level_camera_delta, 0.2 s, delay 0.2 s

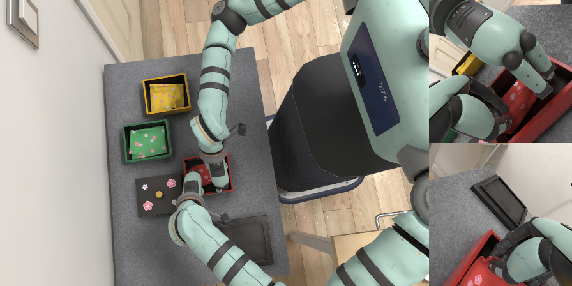R 3 880 92, 0 100 0, 13 0 -99, 0, tips 12 37 102, 18 46 104, 4 48 104. L -63 880 73, 0 100 0, 13 0 -99, 0, tips 14 -37 102, 18 -48 104, 4 -46 104. Base. Camera 918, -2 98 21, 100 2 0

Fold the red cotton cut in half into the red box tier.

R502503502t502507497i500494498m500500500 L501503502500500499500t500495498i500506498m500500499 B500500500
